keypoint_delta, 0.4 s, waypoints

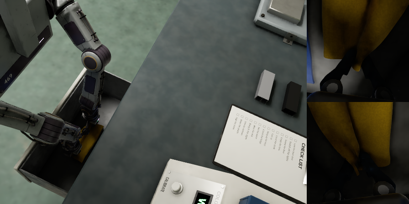R -172 1281 401, 0 100 0, 92 0 -40, 5. L -108 1281 546, 0 100 0, -92 0 40, 6. Base. Camera 1303, 13 87 47, 99 -15 0

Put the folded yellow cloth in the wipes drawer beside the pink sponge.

R499501500504500499495500503 L499500500504501498496501502 B500500500
